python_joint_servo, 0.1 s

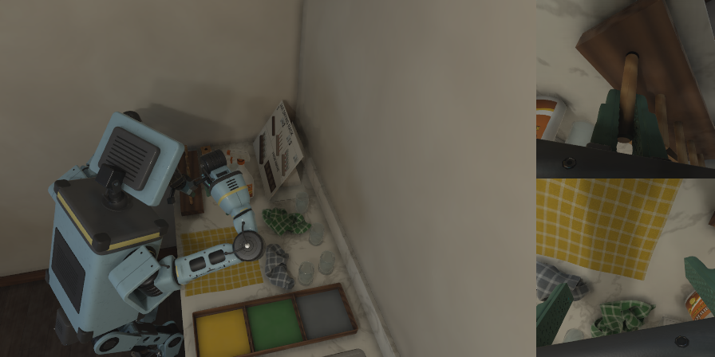R joints 129 34 -66 108 -68 115 -98, 407 -146 267, 0 0 -100, 0 100 0, 110. L joints 133 28 -102 129 -102 89 -63, 426 107 96, 40 12 -91, -28 96 0, 13. Torso joints 425. Base. Camera -114 -1002 1396, 47 52 -71, 75 -66 1
right.servo_j([2.244, 0.585, -1.161, 1.880, -1.179, 2.008, -1.716])
right.gripper.move(0.110)
left.servo_j([2.318, 0.495, -1.776, 2.244, -1.777, 1.551, -1.107])
left.gripper.move(0.013)
torso.move(0.425)
base.move(0.000, 0.000, 0.000)

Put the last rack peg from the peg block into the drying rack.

left.servo_j([2.308, 0.490, -1.783, 2.243, -1.791, 1.547, -1.100])
left.gripper.move(0.000)
